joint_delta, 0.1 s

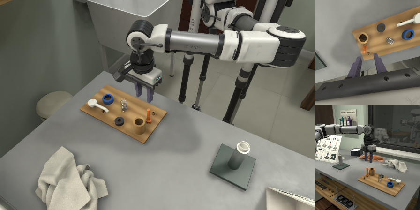R joints -55 101 84 118 77 91 116, 660 -36 149, -1 1 -100, 1 -100 -1, 36. Torso joints 609. Base. Camera 1050 299 678, -54 -39 -75, -59 80 1

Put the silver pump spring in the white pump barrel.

R584503516479504487441500 B500500500
